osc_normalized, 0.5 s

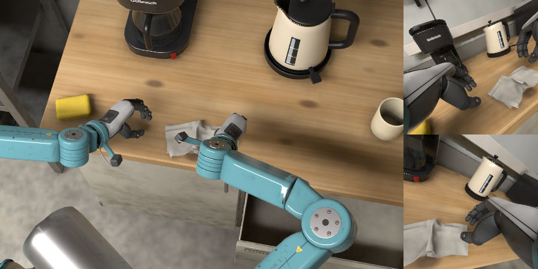R 561 -188 975, 18 17 -97, 87 -50 8, 27, tips 15 26 124, 24 68 125, 7 68 125. L 552 19 975, 21 -42 -88, -95 12 -28, 25, tips 15 -27 124, 24 -67 126, 7 -67 125. Camera -5 -269 2344, 37 9 -92, 19 -98 -2

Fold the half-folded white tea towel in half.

[0.001, -0.113, -0.025, 0.119, -0.088, 0.542, 0.43, 0.000, 0.000, 0.000, 0.000, 0.000, 0.000, 0.000, 0.000, 0.000, 0.013, -0.152, -0.021, -0.019, 0.165, 0.131, 0.47, 0.000, 0.000, 0.000, 0.000, 0.000, 0.000, 0.000, 0.000, 0.000]
